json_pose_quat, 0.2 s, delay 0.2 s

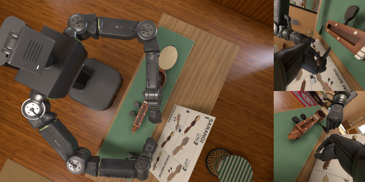R 616 -152 105, 5 0 -100, -2 100 0, 0, tips 13 31 105, 14 48 106, 5 37 62, -8 34 55, -18 33 50. L 610 -12 113, 57 3 -82, -4 100 1, 15, tips 13 -19 104, 12 -57 105, 6 -38 53, -8 -36 47, -18 -35 43. Base. Camera 484 0 1095, -5 7 -100, 90 44 -1
{"right": {"position": [0.616, -0.152, 0.105], "rotation": [0.027, -0.010, 1.000, 0.001], "gripper": 0.000, "thumb": [0.013, 0.031, 0.105], "index": [0.014, 0.048, 0.106], "middle": [0.005, 0.037, 0.062], "ring": [-0.008, 0.034, 0.055], "little": [-0.018, 0.033, 0.050]}, "left": {"position": [0.610, -0.012, 0.113], "rotation": [0.297, -0.019, 0.955, 0.010], "gripper": 0.015, "thumb": [0.013, -0.019, 0.104], "index": [0.012, -0.057, 0.105], "middle": [0.006, -0.038, 0.053], "ring": [-0.008, -0.036, 0.047], "little": [-0.018, -0.035, 0.043]}, "base": [0.000, 0.000, 0.000]}

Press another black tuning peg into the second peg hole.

{"right": {"rotation": [0.027, -0.010, 1.000, 0.000], "ring": [-0.008, 0.033, 0.055], "little": [-0.018, 0.032, 0.051]}, "left": {"position": [0.610, -0.027, 0.087], "rotation": [0.286, -0.008, 0.958, 0.004], "gripper": 0.000, "thumb": [0.013, -0.029, 0.102], "index": [0.014, -0.048, 0.103], "middle": [0.006, -0.038, 0.054]}}
